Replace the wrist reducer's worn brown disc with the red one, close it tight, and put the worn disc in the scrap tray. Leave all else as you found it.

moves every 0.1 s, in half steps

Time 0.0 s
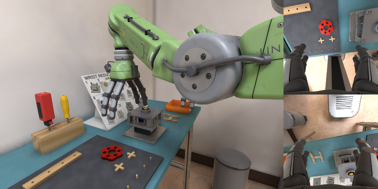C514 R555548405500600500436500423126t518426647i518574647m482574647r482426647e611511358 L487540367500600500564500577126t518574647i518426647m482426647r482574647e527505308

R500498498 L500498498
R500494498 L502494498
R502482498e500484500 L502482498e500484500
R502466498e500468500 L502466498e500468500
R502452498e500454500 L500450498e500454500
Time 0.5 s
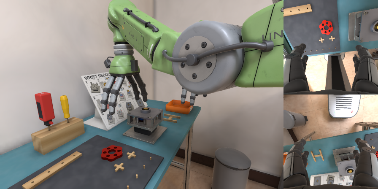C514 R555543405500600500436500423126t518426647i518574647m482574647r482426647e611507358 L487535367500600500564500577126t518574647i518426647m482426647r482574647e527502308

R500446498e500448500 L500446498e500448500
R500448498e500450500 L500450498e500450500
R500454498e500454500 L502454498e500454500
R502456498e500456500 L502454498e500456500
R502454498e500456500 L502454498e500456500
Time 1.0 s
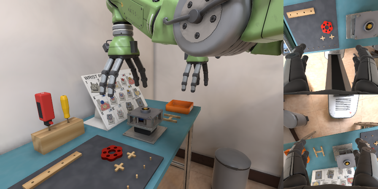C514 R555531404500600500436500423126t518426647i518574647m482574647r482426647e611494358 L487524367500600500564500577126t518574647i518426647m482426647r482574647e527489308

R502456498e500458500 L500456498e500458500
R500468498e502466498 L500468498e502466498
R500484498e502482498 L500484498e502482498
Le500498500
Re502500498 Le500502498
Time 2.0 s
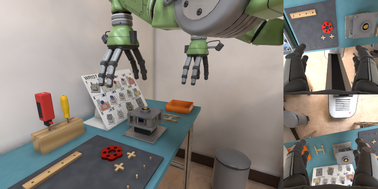C514 R555524405500600500436500423126t518426647i518574647m482574647r482426647e611487359 L486517367500600500564500577126t518574647i518426647m482426647r482574647e527482308

B521476514
B529467519
B536459523
B541454526
B543452528
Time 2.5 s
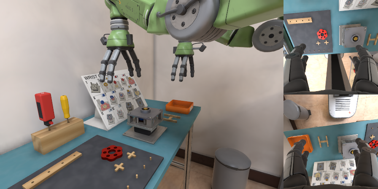C514 R547525429500600500442500418126t518426647i518574647m482574647r482426647e607487384 L481517387500600500558500582126t518574647i518426647m482426647r482574647e527482328

B543452528
B540455527
B536460524
B530466520
B522475515
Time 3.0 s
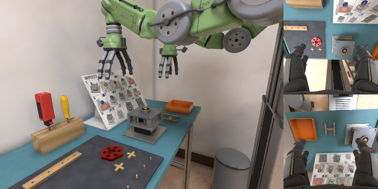C514 R536525452500600500449500414126t518426647i518574647m482574647r482426647e599487415 L474517405500600500551500586126t518574647i518426647m482426647r482574647e524482352

B513485509
hold
hold
hold
hold
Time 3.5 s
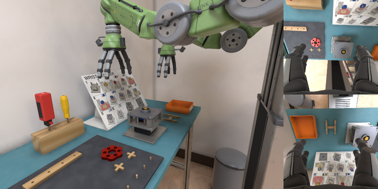C514 R534524455500600500451500413126t518426647i518574647m482574647r482426647e597487420 L473517406500600500550500587126t518574647i518426647m482426647r482574647e524482355

hold
hold
hold
hold
hold
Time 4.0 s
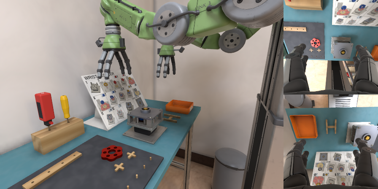C514 R534525456500600500450500413126t518426647i518574647m482574647r482426647e597487420 L473517408500600500550500587126t518574647i518426647m482426647r482574647e523482356

hold
Rt500502500i500499500m500499500r500501500 L481500490500492500500t500498500i500502500m500502500r500498500
Rt500507500i500493500m500493500r500507500 L452504486500484500500t500493500i500507500m500507500r500493500
Rt500512500i500488500m500488500r500512500 L422506480500476500500t500488500i500512500m500512500r500488500
Rt500511500i500489500m500489500r500511500 L402508474500468500500t500489500i500511500m500511500r500489500
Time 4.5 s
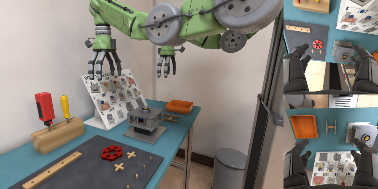C514 R534524456500600500450500413112t518436647i518564647m482564647r482436647e597487420 L461518404500600500538500593112t518564647i518436647m482436647r482564647e518482358

Rt500508499i500490499m500490499r500510499 L393508470500464500500t500492500i500511500m500511500r500489500e437494517
Rt500505500i500489500m500489500r500511500 L391508469501464503500t500494500i500511500m500511500r500489500e434484511
Rt500505500i500489500m500489500r500511500 L394508468501464503500t500495500i500511500m500511500r500489500e433482509
Rt500506500i500488500m500488500r500512500 L396508469501464503500t500495500i500511500m500511500r500489500e429486509
Rt500507500i500490500m500490500r500510500e497498501 L394508468501464503500t500493500i500511500m500511500r500489500e423492508
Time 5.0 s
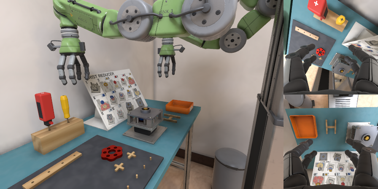C514 R534524456500600500450500413085t518446647i518547647m482547647r482453647e597487420 L433521396502600500506500600086t518554647i518452647m482452647r482548647e500478361

Rt500508500i500496500m500496500r500504500 L393508470500464504500t500492500i500511500m500511500r500489500
Rt500508500i500497500m500497500r500503500 L397510472500466504500t500491500i500511500m500511500r500488500
Rt500501500i500494499m500494499r500506499 L404510475501468503500t500491500i500505500m500505500r500495500
Rt500511499i500476496m500476496r500524496 L423510476501472503500t500491500i500505500m500505500r500495500
Rt500502500i500501500m500501500r500499500 L444508483500478504500t500491500
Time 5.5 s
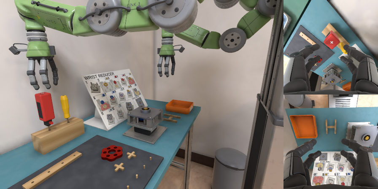C514 R533524456500600500450500413057t518458646i518531645m482531645r482469645e597487420 L408524390502600500478501598060t518540647i518464647m482464647r482536647e480474362

Rt500502500i500507501m500507501r500493501 L470512489500488504500t500497499i500507499m500507499r500493499
L487514495t500486497i500523494m500523494r500477494
L498510499t500497499i500503499m500503499r500497499
Lt500500501i500494501m500494501r500507501
Li500488503m500488503
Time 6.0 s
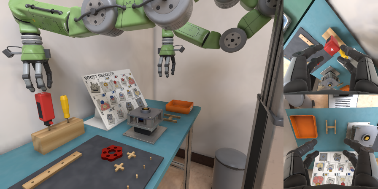C514 R534524456500600500450500413069t518457647i518542647m482542647r482458647e597487420 L405526389500600500475500597047t518533646i518470646m482470646r482530646e477474362

hold
hold
Li500499500m500499500
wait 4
R504498500
L504498500
hold
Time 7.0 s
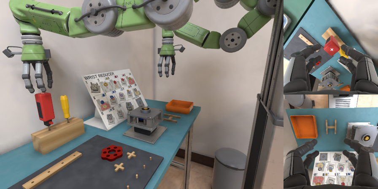C514 R534524456500600500450500413069t518457647i518543647m482543647r482458647e597487420 L405526389500600500475500597052t518534647i518466647m482466647r482534646e477474362

hold
hold
L501512503
L500530504
L500556504
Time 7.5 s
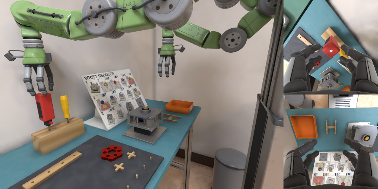C514 R534524456500600500450500413069t518457647i518543647m482543647r482458647e597487420 L405531390500600500475500597052t518534647i518466647m482466647r482534646e477475363

L500576500
L503582499502498501500
L503574499
L503562499
L503550499
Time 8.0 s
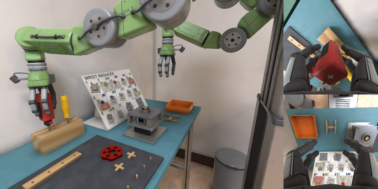C514 R534524456500600500450500413069t518457647i518543647m482543647r482458647e597487420 L405549390501600500474500597052t518534647i518466647m482466647r482534646e477482362

L503532499
L503520499t500497500i500503500m500503500r500497500
L503510499t500495500i500505500m500505500r500495500
L503504499t500495500i500505500m500505500
Lt500494500i500505500m500505500r500495500
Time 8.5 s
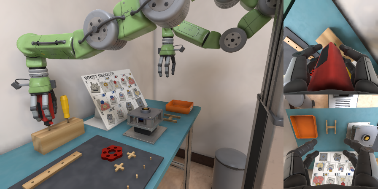C514 R534524456500600500450500413069t518457647i518543647m482543647r482458647e597487420 L405554390500600500474500597043t518529647i518470647m482470647r482530646e477484362

Lt500494500i500505500m500505500r500495500
Lt500494500i500505500m500505500r500495500
Lt500494500i500505500m500505500r500495500
Lt500494500i500505500m500505500r500495500
Lt500500499i500506500m500506500r500496501
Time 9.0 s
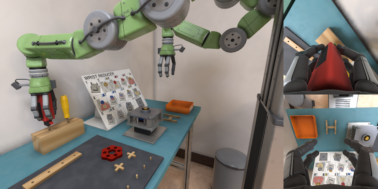C514 R534524456500600500450500413069t518457647i518543647m482543647r482458647e597487420 L405554390500600500474500597029t518521647i518477647m482478647r482522646e477484362

Li500501500m500505500r500496501
Lm500506500r500495500
Lm500501500r500493500
Lt500487496i500520493m500518493r500481493
Lt500476490i500536483m500534482r500466482
Lt500476490i500536482m500535481r500466480
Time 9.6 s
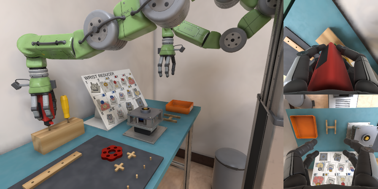C514 R534524456500600500450500413069t518457647i518543647m482543647r482458647e597487420 L405554390500600500474500597024t519520646i518481646m482483646r482518647e477484362

Lm500533482
Lt499479491m500532483
Lr500467482
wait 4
L503494499
hold
hold
R483506484503498508500 L502460501
R461512468506496516500 L502426501
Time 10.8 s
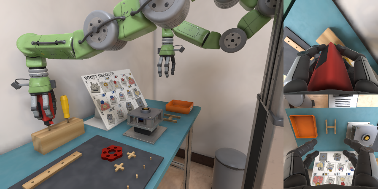C514 R532525455499600501451500413069t518457647i518543647m482543647r482457647e597489420 L405552390500600500474500597022t519519645i518481646m482484646r482517646e477484362

R438518452510492524500 L500408500498500499500t499477490i500536481m500534481r500465481
R423524441512490529500 L503410499t499474487i500540476m500538477r500462476
R415526434513490531500 L506424502t499471485i500543473m500541473r500458473
R413526433512490533500 L517446507t499470483i500545470m500543471r500457470
R411526432512488533500 L545468517499494497500t499470484r500457471
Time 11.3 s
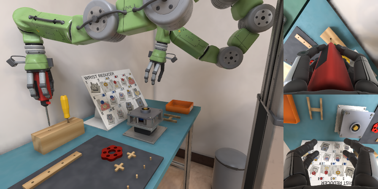C514 R512531440475596511458499409069t518457647i518543647m482543647r482457647e595506423 L406533391500600500474500597022t519519645i518481646m482484646r482517646e478478363

R411526432511488535500 L573478527501488498500
R413526433511490535500 L594490535500486500500
R415526434511490535500 L599494538498484499500
R415526434511488535500 L601500538499484497500
R418526437510488533500 L597502537499484497500
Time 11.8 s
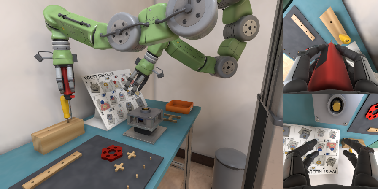C514 R487538423447583517467499405069t518457647i518543647m482543647r482457647e591515425 L428531399500600500462500593021t519519645i518481646m482484646r482517646e494486363

R429522446510490528500 L593504537499486497500
R442518458508492523500 L585504534499486497500
R459512469506494518500 L573504529501488498500
R476508481503496512500 L559504521500492500500
R491504492 L543502516498494499500
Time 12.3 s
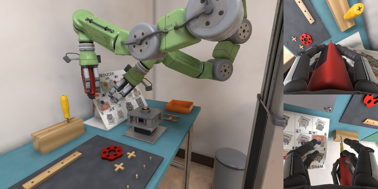C514 R473542413433572519473500404069t518457647i518543647m482543647r482457647e586517423 L447532407500600500452500588021t519519645i518481646m482484646r482517646e507492363

R499500497 L527498509
L514498504501498498500
hold
hold
hold
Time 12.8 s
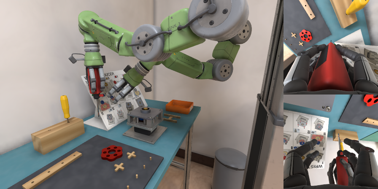C514 R472542413432571519474500404069t518457647i518543647m482543647r482457647e586517423 L451533408501600500451500587021t519519645i518481646m482484646r482517646e509492363

hold
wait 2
L502496501
R500500500
R489500506
R476498510
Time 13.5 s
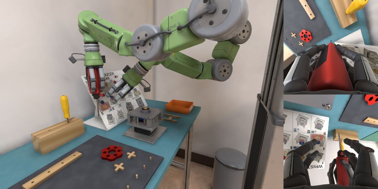C514 R470542414432571519474500404069t518457647i518543647m482543647r482457647e585517423 L451533408501600500451500587021t519519645i518481646m482484646r482517646e509492363

R475498509
R478498506
R482500506
R486498503
R493498501 Li501545470m501542472r501457472
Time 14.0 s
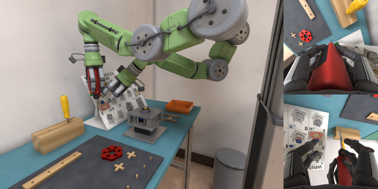C514 R465542415432571519474500404069t518457647i518543647m482543647r482457647e580517422 L450533408501600500451500587021t519519645i518481646m482484646r482517646e509492363

hold
R502498501
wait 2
R524500495
R548500490
R574498501501496498500
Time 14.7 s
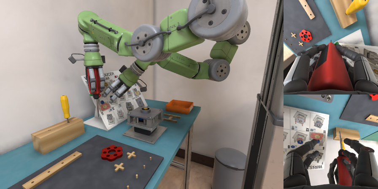C514 R467542415432571519474500404069t518457647i518543647m482543647r482457647e584517423 L450533408501600500451500587021t519519645i518481646m482484646r482517646e509492363

R585496519502488494500
R579496540508472482500 L504496500
R564494553512454471500 L506494502
R563492568515444465500 L518488510i501545470m501542472r501457472
R569492577516442463500e507490494 L538480518500502500500i501545470m501542472r501457472e521480502
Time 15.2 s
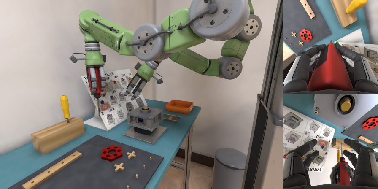C514 R488542425442581505504510401069t518457647i518543647m482543647r482457647e597515425 L452532409501600500451500587021t519519645i518481646m482484646r482517646e509492363

R577492580516442463500e495498491 L563466531500506500500i501545470m501542472r501457472e535464500
R580492582516442463500 L583456540500508500500i501545470m501542472r501457472
R580492582516442461500 L592454545500506500500i501545470m501542472r501457472
R579492581515442461500 L593458546498506499500i501545470m501542472r501457472
R573492579514444462500 L594468549498508499500i501545470m501542472r501457472
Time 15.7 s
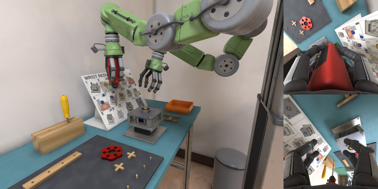C514 R509540445471596494557512418069t518457647i518543647m482543647r482457647e592511423 L472522419500600500456500590021t519519645i518481646m482484646r482517646e519485364

R570494575515446465500 L596480550500508500500i501545470m501542472r501457472
R562494563513454469500 L595490547501506498500i501545470m501542472r501457472
R552494550511462474500e490472504 L591496543501506498500i501545469m501542472r501457472e527494509
R537496535510472481500e491492505 L574506536501506498500i501545469m502542472r502458472e522500509
R525498524507482488500 L554514525501506498500i501545469m502542472r502458472
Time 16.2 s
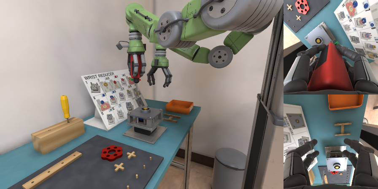C514 R524539461496600498584502446069t518457647i518543647m482543647r482457647e588503425 L495521431500600500461500592021t519519645i518481646m482484646r482517646e527483366

R512498512503492493500 L531518513i502545469m502542472r502457472
L513516505i502545469m502542472r502457472
L504510500i502545469m502542472r502457472
Li502545469m502542472r502458472
Li502545469m502542472r502458472
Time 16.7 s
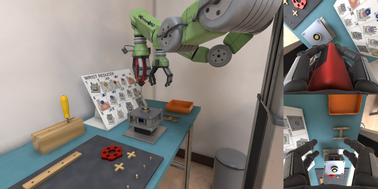C514 R526539463500600499586500449069t518457647i518543647m482543647r482457647e588502425 L499525434501600500462501593021t519519645i518481646m482484646r482517646e528486367

Li502545469m502542472r502458472
Li502545469m502542472r502458472
Li502545469m502542472r502458472
Li502545469m502542472r502458472
Li502545469m502542472r502458472
Li502545469m502542472r502458472
Li502545469m502542472r502458472
Li502545469m502542472r502458472
Li502545469m502542472r502458472
L500498496i502545469m502542472r502458472
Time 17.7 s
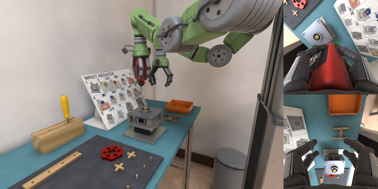C514 R526539463500600499586500449069t518457647i518543647m482543647r482457647e588502425 L499525434501600500462501593021t519519645i518481646m482484646r482517646e528486367

R499500497 Li502545469m502542472r502458472
Li502545469m502542472r502458472
L501498498t498470483i502545469m502542472r502458472
R502498496 Li502545469m502542472r502458472
Li502545470m502542473r502458473
L502502496i502545470m502542473r502458473
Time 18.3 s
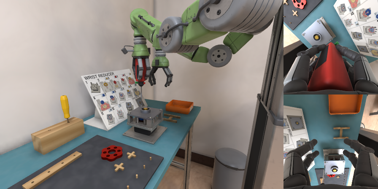C514 R525539462500600499586500449069t518457647i518543647m482543647r482457647e588502425 L499525434501600500462500593021t519519645i518481646m482484646r482517646e528487367

L501510498499502502500i502545469m502542472r502458473
L501514498i502545469m502542472r502458473
L500512500i502545469m502542472r502458473e500502500
L501510498500500500500i502545469m502542473r502458473e501500498
L501508498i502545469m502542473r502458473e501502498
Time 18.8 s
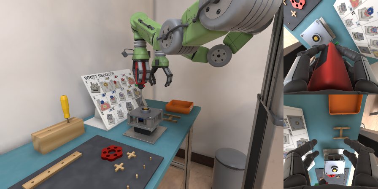C514 R525539462500600499586500449069t518457647i518543647m482543647r482457647e588502425 L499529434501600499463501593021t519519645i518481646m482484646r482517646e528488366

L502512496i502545469m502542472r502458473e501506498
L502518496i502545469m502542472r502458473
L502522496i502545469m502542473r502458473
Li502545470m502542473r502458474
Lt500470484i500544472m500542471r500457471
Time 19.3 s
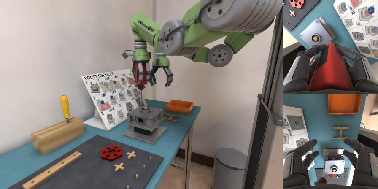C514 R526539462500600500586500449069t518457647i518543647m482543647r482457647e588502425 L499530434500600500463500593021t519519645i518482645m482484646r482517646e528489366

hold
hold
hold
L502518494
hold
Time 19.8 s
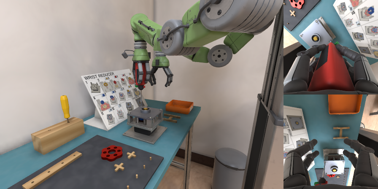C514 R526539462500600499586500449069t518457647i518543647m482543647r482457647e588502425 L499530434500600500463500593021t520519645i518482645m482485645r482517646e528489367

L502518496
hold
L500518496
hold
hold
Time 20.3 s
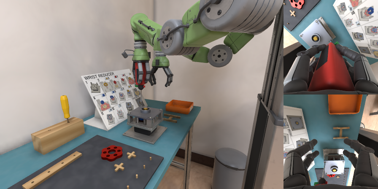C514 R526539462500600499586500449069t518457647i518543647m482543647r482457647e588502425 L499529434500600500463500593021t520519645i518482645m482485645r482517646e528488367

L502518496
hold
hold
hold
L501518494
